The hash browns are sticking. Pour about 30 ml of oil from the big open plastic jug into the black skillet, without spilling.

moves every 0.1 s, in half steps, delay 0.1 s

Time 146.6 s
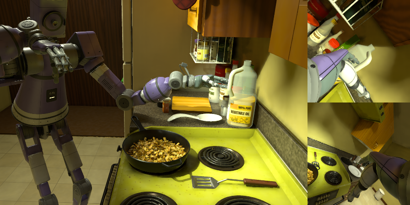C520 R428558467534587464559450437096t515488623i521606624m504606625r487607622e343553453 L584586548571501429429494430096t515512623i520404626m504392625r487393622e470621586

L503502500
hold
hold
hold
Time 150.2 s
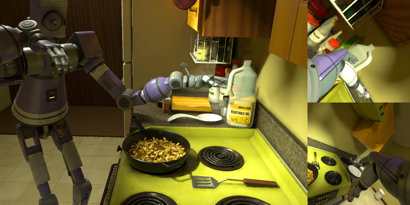C520 R428558467534587464559450437096t515488623i521606624m504606625r487607622e343553453 L584586548571501429429494430096t515512623i521394624m504394625r487393622e470621585

hold
hold
hold
hold
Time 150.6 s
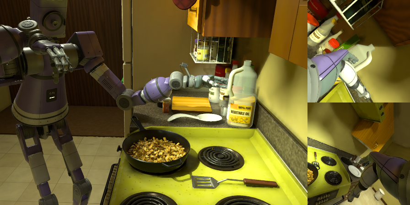C520 R428558467534587464559450437096t515488623i521606624m504606625r487607622e343553453 L584586548571501429429494430096t515512623i521394624m504394625r487393622e470621585

hold
hold
hold
hold
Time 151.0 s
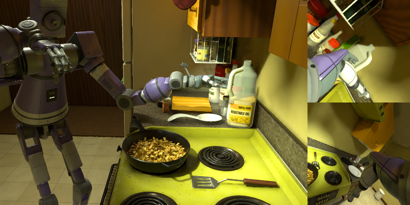C520 R428558467534587464559450437096t515488623i521606624m504606625r487607622e343553453 L584586548571501429429494430096t515512623i521394624m504394625r487393622e470621585

hold
hold
hold
hold
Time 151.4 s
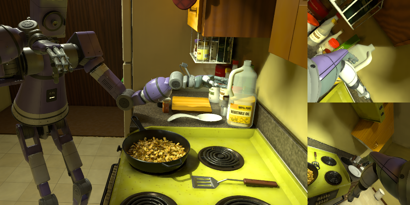C520 R428558467534587464559450437096t515488623i521606624m504606625r487607622e343553453 L584586548571501429429494430096t515512623i521394624m504394625r487393622e470621585

L488494513
L474488528
L457476542501502501500
L443464546506506503500e489514564
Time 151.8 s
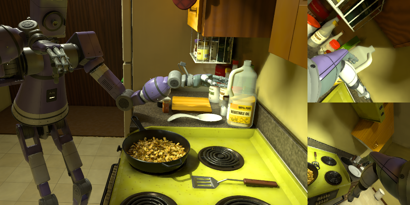C520 R428558467534587464560450437096t515488623i521606624m504606625r487607622e343553453 L582585551571501429429494429096t515512623i521394624m504394625r487393622e469622588

L430454533510512504500e494506574
L425454515514516505500e499498568
L422454495517518505500e504492554
L426458482517518505500e511488538
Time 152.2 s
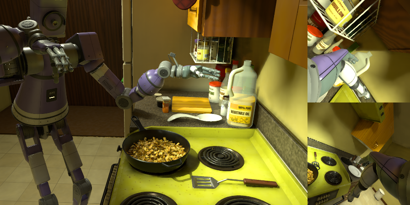C520 R428558467534587464559450437096t515488623i521606624m504606625r487607622e343553453 L568577558566508425425496434096t515512623i521394624m504394625r487393622e467624601

L440464476513514504500e512486522
L457476479510510504500
L477486487
hold
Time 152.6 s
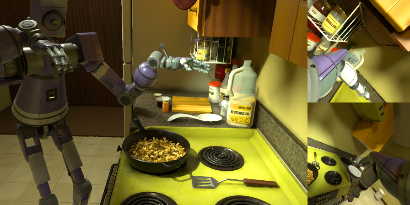C520 R428558467534587464559450437096t515488623i521606624m504606625r487607622e343553453 L555570554558517420419500441096t515512623i521394624m504394625r487393622e469622606

L499498499
hold
hold
hold
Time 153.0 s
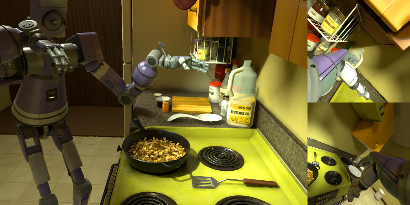C520 R428558467534587464559450437096t515488623i521606624m504606625r487607622e343553453 L554570553557518420419500442096t515512623i521394624m504394625r487393622e470621606

hold
hold
hold
hold
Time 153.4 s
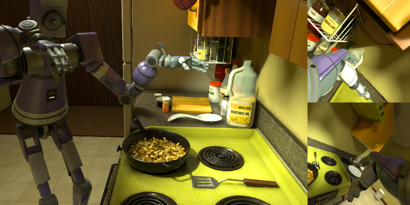C520 R428558467534587464559450437096t515488623i521606624m504606625r487607622e343553453 L554570553557518420419500442096t515512623i521394624m504394625r487393622e470621606

hold
hold
hold
hold
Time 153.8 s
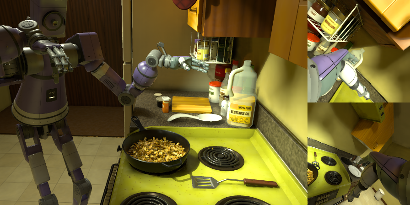C520 R428558467534587464559450437096t515488623i521606624m504606625r487607622e343553453 L554570553557518420419500442096t515512623i521394624m504394625r487393622e470621606

hold
hold
hold
hold
